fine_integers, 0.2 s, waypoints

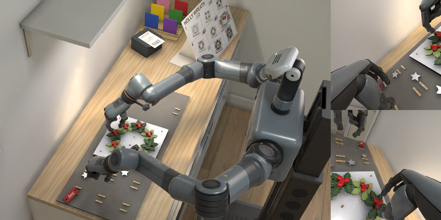R 650 28 82, 0 2 -100, 80 60 1, 13, tips 16 25 123, 25 66 125, 6 45 64, -13 42 57. L 614 287 101, 0 0 -100, -98 20 0, 17, tips 17 -23 123, 26 -69 125, 6 -44 74, -13 -40 67. Base. Camera 242 1154 1486, 12 -67 -73, -96 -26 7
64995,2849,8155,-14081,-28016,-309,1340,1631,2523,12347,2519,6552,12478,560,4473,6418,-1348,4217,5745,61431,28712,10111,-19858,24343,42,1669,1687,-2330,12335,2555,-6936,12493,560,-4363,7449,-1311,-4026,6676,0,0,0

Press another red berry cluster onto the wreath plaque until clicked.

65012,2857,8835,-14072,-28014,-307,1688,1718,2289,12344,2519,6952,12478,560,4498,6954,-1351,4143,6186,61425,28708,10088,-19859,24345,48,1666,1692,-2342,12336,2509,-6948,12492,560,-4365,7461,-1312,-4026,6688,4,0,-4
